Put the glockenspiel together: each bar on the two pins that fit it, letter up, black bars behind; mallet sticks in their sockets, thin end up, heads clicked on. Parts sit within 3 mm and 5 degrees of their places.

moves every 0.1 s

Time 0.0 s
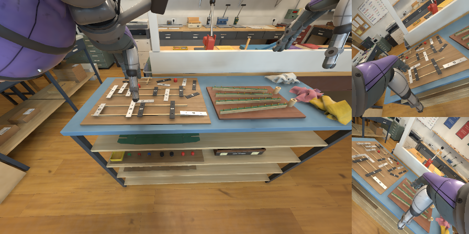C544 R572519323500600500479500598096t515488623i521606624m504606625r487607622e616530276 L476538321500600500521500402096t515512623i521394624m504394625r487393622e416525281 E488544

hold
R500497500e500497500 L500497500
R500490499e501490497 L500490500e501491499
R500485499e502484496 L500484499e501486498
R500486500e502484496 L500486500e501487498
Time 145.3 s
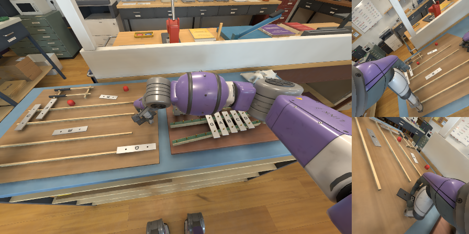C552 R470601328500600499431500572010t518529607i518563608m507543570r490540562e563552305 L383537280500600500514500401096t515512623i521394624m504394625r487393622e381526192 E492552

Ri501492497m500500497r500500497
R500498500t500507497m500500497
R500494500m500500497r500501497
R500490500
R500487500m500501498r500501498
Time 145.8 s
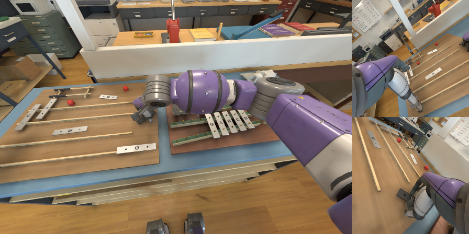C552 R470598327500600499431500572010t518529607i518563608m507543565r490541558e563551306 L383537280500600500514500401096t515512623i521394624m504394625r487393622e381526192 E492552

R500487500
R500491500
Rm500501499r500501499
hold
hold
R509491502500499500500
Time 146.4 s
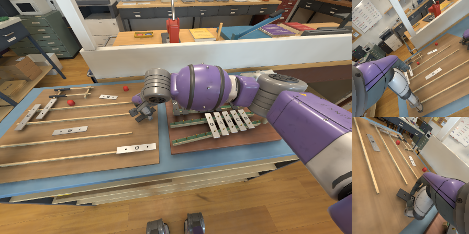C552 R470595327500600499431500572010t518529607i518563608m507545563r490543556e563549306 L383537280500600500514500401096t515512623i521394624m504394625r487393622e381526192 E492552

R520483504500497500500e523487499
R538483508500491500500e541484494
R553490510500485500500e555486486
R563496511500482500500e562488478
R566497512500482500500e560489473
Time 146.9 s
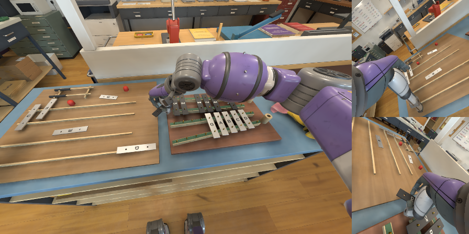C552 R487589331500600500421500561010t518529607i518563608m507545563r490543556e584543301 L383537280500600500514500401096t515512623i521394624m504394625r487393622e381526192 E492552

R566498512499482500500e553488471
R566498512499482500500
R566498513500483500500
R567499513500483500500
R567499513500482500500
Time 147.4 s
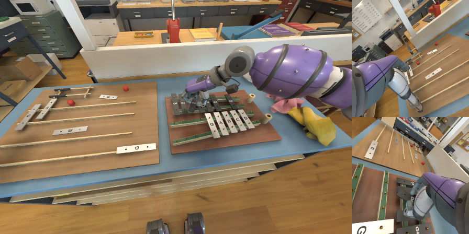C552 R524588337500600500405500531010t518529607i518563608m507545563r490543556e606539286 L383537280500600500514500401096t515512623i521394624m504394625r487393622e381526192 E492552

R566499512499482500500
R567499512499482499500
R566499512500482499500e507497492
R565499512500482499500e503495497
R560500511500483499500
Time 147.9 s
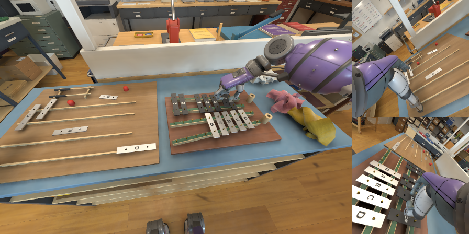C552 R558587343499600500400499500010t518529607i518563608m507545563r490543556e612538280 L383537280500600500514500401096t515512623i521394624m504394625r487393622e381526192 E492552

R549505509500487499500
R535510507499491499500
R518509503
R506504501500498499500
hold
